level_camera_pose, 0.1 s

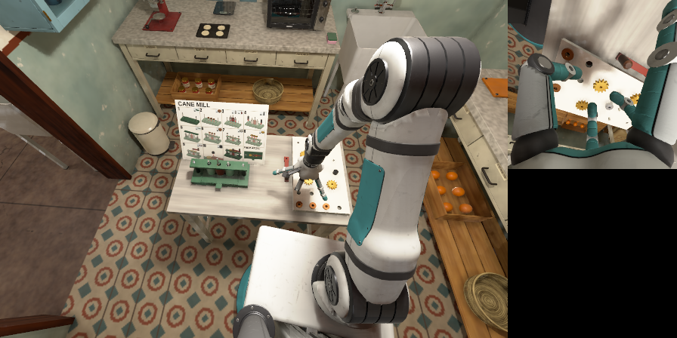R 204 808 409, -1 100 1, 50 0 86, 60, tips 0 -38 140, 112 -36 129, 22 31 140, -23 31 140, -111 -36 131. Base. Camera 926, 0 87 50, 100 0 0
R551702352499600501550500586060t500500500i500500500m500500500r500500500l500500500 B500500500

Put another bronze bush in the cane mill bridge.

R561708347499600501555500584060t500500501i499500501r500501500l498499498
